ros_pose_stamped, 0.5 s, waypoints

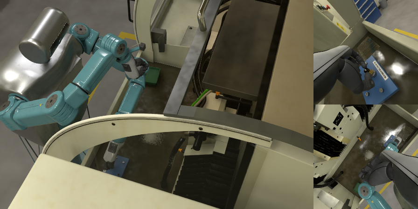R 457 120 470, 13 86 -50, 17 -52 -84, 0, tips 15 48 122, 23 49 125, 8 49 124. L 404 -122 46, 0 1 -100, -5 100 1, 7, tips 18 -31 106, 18 -63 108, 6 -44 66. Base. Camera 964 -867 1666, -25 55 -79, 91 42 0
right_pose: {position: {x: 0.4568, y: 0.1202, z: 0.4704}, orientation: {x: -0.865, y: -0.043, z: -0.099, w: 0.489}}
right_gripper: {position: 0.0000}
right_thumb: {thumb_x: 0.0152, thumb_y: 0.0477, thumb_z: 0.1219}
right_index: {index_x: 0.0226, index_y: 0.0491, index_z: 0.1249}
right_middle: {middle_x: 0.0075, middle_y: 0.0492, middle_z: 0.1244}
left_pose: {position: {x: 0.4040, y: -0.1216, z: 0.0463}, orientation: {x: -0.027, y: 1.000, z: 0.005, w: 0.001}}
left_gripper: {position: 0.0075}
left_thumb: {thumb_x: 0.0180, thumb_y: -0.0307, thumb_z: 0.1060}
left_index: {index_x: 0.0185, index_y: -0.0626, index_z: 0.1081}
left_middle: {middle_x: 0.0064, middle_y: -0.0438, middle_z: 0.0663}
base: {forward: 0.0000, left: 0.0000, turn_left: 0.000}

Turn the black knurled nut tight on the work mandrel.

right_pose: {position: {x: 0.4566, y: 0.1202, z: 0.4707}, orientation: {x: -0.865, y: -0.043, z: -0.099, w: 0.489}}
right_gripper: {position: 0.0002}
right_thumb: {thumb_x: 0.0190, thumb_y: 0.0741, thumb_z: 0.1064}
right_index: {index_x: 0.0186, index_y: 0.0280, index_z: 0.1129}
right_middle: {middle_x: 0.0054, middle_y: 0.0393, middle_z: 0.1186}
left_pose: {position: {x: 0.4047, y: -0.1204, z: 0.0478}, orientation: {x: -0.268, y: 0.963, z: 0.000, w: 0.002}}
left_gripper: {position: 0.0000}
left_thumb: {thumb_x: 0.0180, thumb_y: -0.0357, thumb_z: 0.1070}
left_index: {index_x: 0.0185, index_y: -0.0576, index_z: 0.1081}
left_middle: {middle_x: 0.0064, middle_y: -0.0435, middle_z: 0.0739}
